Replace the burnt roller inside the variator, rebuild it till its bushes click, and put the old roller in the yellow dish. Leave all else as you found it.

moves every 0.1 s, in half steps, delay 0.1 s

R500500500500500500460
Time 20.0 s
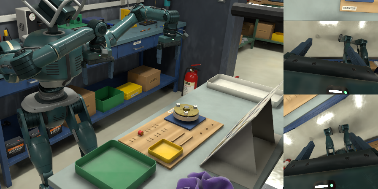C525 R459621540500600500422500438110e403591496 L538622610500600500421500438110e500574674

R491502488500508500460e483494492
R474504469500522500460e459482480
R459506447500538500460e429468469
R444508432500550500460e405454468
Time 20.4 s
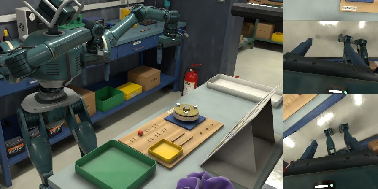C525 R456622536500600500415500447084e399589494 L538621610500600500421500438110e500575674

R436510422500558500460e396464470
R435510417500562500460e400488471
R435510415500564500468e405506474
R434510413500562500500e406514478
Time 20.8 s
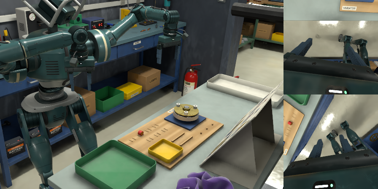C525 R442624519500600500401500487048e378583487 L538621610500600500421500438110e500574674

R433510415500562500500e409516485
R433510415500562502500e414516490
R435510415500562502500e419518496
R435510415500560500500e424518501
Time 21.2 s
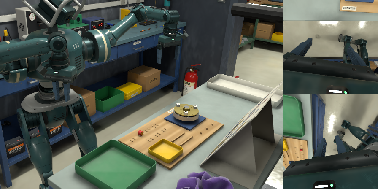C525 R428626501500600500406500533030e358586484 L538621610500600500421500438110e500575674

R437510418500560500500e429518504
R438510420500558502500e437518506
R449508435500548502500e451514507
R463506455500534500500
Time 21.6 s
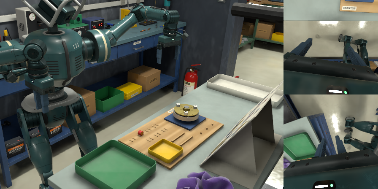C525 R415629483500600501429499570030e343590485 L538621610500600500421500438110e500574674

R480502473498520500500
hold
R499500498
hold
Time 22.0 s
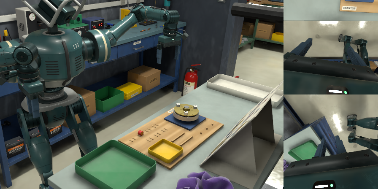C525 R411629478500600500438500579030e338592485 L538622610500600500421500438110e500575674

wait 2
L500502498498498501500
L503506497493496503500
L505512495491496504500e508526510
L506516491487494503500e512536511
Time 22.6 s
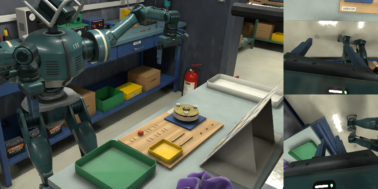C525 R411629478500600500438500578030e338592485 L538622609499600498422498437110e501576675

L507520487484492507500e515544514
L506522481482490508500e518552512
L506528475479488512500e521562509
L506532466476488513500e524572503
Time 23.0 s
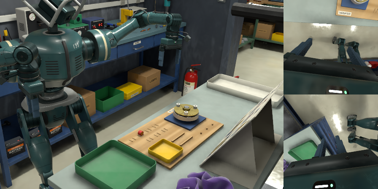C525 R411629478500600500438500578030e338591485 L539626607495599486426487434110e504585677

L502532455476490515500e528576496
L495536443477492519500e532580485
L485538431478492524500e535582473
L475536420482494525500e536580459
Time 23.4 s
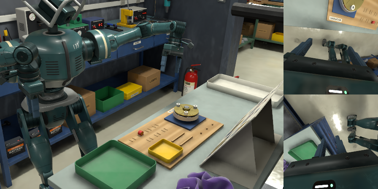C525 R411629478500600500438500578030e338592485 L540633597485594469434467432110e510601676

Re500498500 L465532412486500525500e539574445
L455526403490504524500e539562431
L443518392495508523500e540552417
L433510390501510521500e538536406
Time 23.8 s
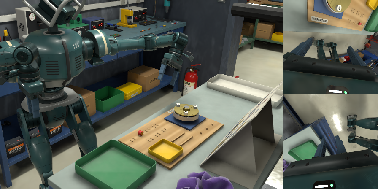C525 R411629479500600500438500578030e338591485 L533640579469586459443449436110e518616665

L424500394505514515500e534522399
L417490399508516508500e529504394
L415486406512516503500e522486394
L415482415513516497500e516474395
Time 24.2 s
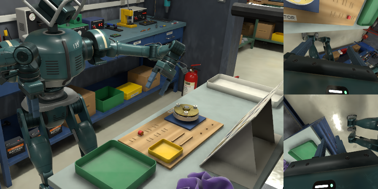C525 R411629478500600500438500578030e338591485 L517640556456583466443445439110e525621644

L417480423514514491500e508462395
L421478434516514485500e500450402
Re500498500 L425478444515512481500e493438408
L432482456516508477500e484436416
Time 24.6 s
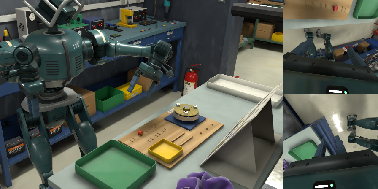C525 R411629478500600500438500578030e338592485 L499636540458589481433455441110e527613621

L441484464515506473500e478434425
L451486472513504472500e475434439
L462486477510502474500e473436449
L472488481508500475500e471442456
